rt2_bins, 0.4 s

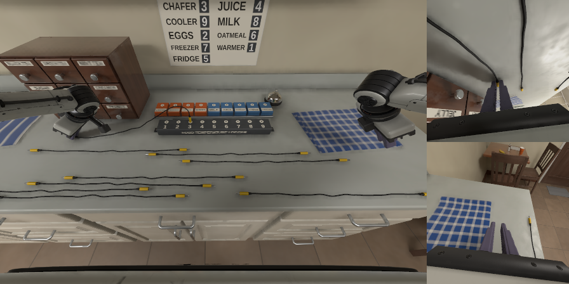R 456 -547 87, 1 -71 -71, -100 -1 0, 17. L 549 548 17, 13 70 -71, -98 18 0, 8. Base. Head 0 50. Camera 147 0 450, 64 0 -77, 0 -100 0

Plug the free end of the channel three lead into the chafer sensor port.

0 128 128 128 128 128 128 222 117 116 167 106 108 151 255 128 128 128 128 128
